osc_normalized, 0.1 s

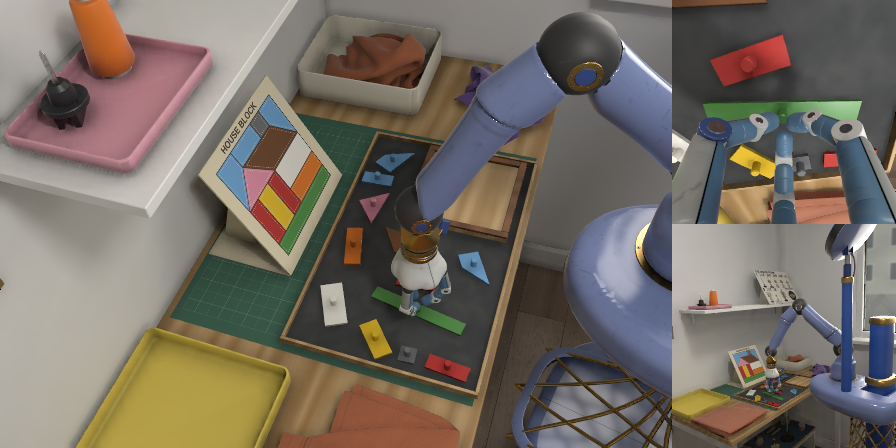R 433 213 45, 0 0 -100, -87 50 0, 9, tips 0 -14 144, 10 6 143, -10 6 143. Base. Camera 134 822 1092, 38 -51 -77, -85 -52 -8

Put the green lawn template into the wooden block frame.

[0.004, -0.005, -0.031, 0.000, 0.000, 0.000, 0.96, 0.000, 0.052, -0.022, -0.064, -0.041, -0.032, 0.064, -0.041, -0.032, 0.000, 0.000, 0.000]
